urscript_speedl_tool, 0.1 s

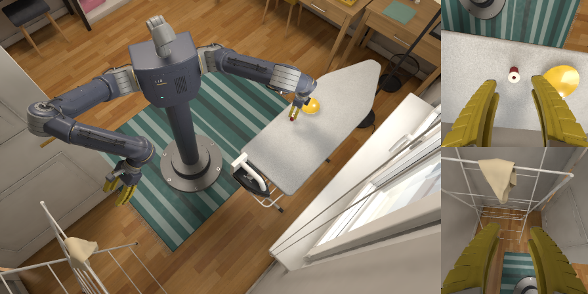R -424 1109 323, -54 66 -52, -70 0 72, 57. L 411 1417 904, 1 100 0, 52 0 86, 65. Camera 2391, -1 90 43, 100 1 0

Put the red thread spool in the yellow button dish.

speedl(in_tool([0.000, 0.000, 0.000, 0.00, 0.00, 0.00]), a=5) # right
rq_move(126) # right
speedl(in_tool([0.008, -0.005, 0.004, 0.00, 0.00, 0.00]), a=5) # left
rq_move(106) # left
